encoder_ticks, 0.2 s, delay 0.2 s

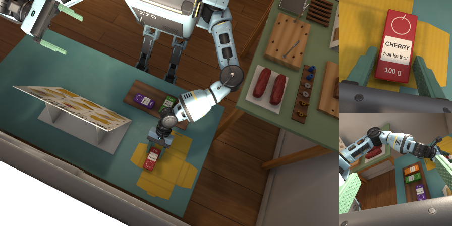R joints 109 34 -33 80 -56 87 -17, 533 -141 490, -6 94 -33, 95 -5 -30, 110. L joints 109 35 -105 81 -133 45 65, 700 222 29, 64 -4 -76, -7 -100 0, 54. Torso joints 397. Base. Camera 904 273 1069, -38 -5 -93, -34 94 9
3294,2435,1674,2956,1406,3041,1857,110,3287,2450,857,2968,536,2562,2792,54,397,0,0,2048

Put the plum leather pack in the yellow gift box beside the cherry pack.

3295,2435,1674,2956,1407,3041,1858,110,3333,2473,851,3029,564,2590,2782,54,397,0,0,2048
